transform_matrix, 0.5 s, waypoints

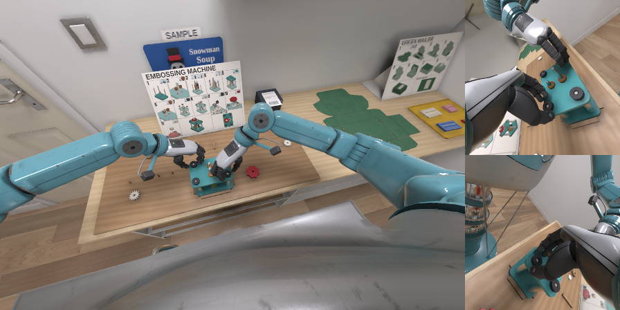R 344 -60 139, -1 4 -100, -27 96 4, 32, tips 15 23 124, 24 70 125, 6 70 125. L 411 54 140, 1 -4 -100, -26 96 -4, 32, tips 15 -23 124, 24 -70 125, 6 -70 125. Base. Camera 112 -17 624, 52 -13 -85, -24 -97 0
right matrix: -0.963 -0.269 -0.008 0.344 -0.269 0.962 0.044 -0.060 -0.004 0.044 -0.999 0.139; gripper: 0.032; thumb: 0.015 0.023 0.124; index: 0.024 0.070 0.125; middle: 0.006 0.070 0.125
left matrix: -0.965 -0.263 0.011 0.411 -0.263 0.964 -0.042 0.054 0.001 -0.044 -0.999 0.140; gripper: 0.032; thumb: 0.015 -0.023 0.124; index: 0.024 -0.070 0.125; middle: 0.006 -0.070 0.125
base: 0.000 0.000 0.000

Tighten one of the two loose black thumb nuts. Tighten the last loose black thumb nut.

right matrix: -0.295 -0.954 -0.049 0.344 -0.955 0.295 0.019 -0.060 -0.003 0.052 -0.999 0.133
left matrix: -0.292 -0.955 0.053 0.411 -0.956 0.292 -0.010 0.054 -0.006 -0.054 -0.999 0.134; thumb: 0.015 -0.024 0.124
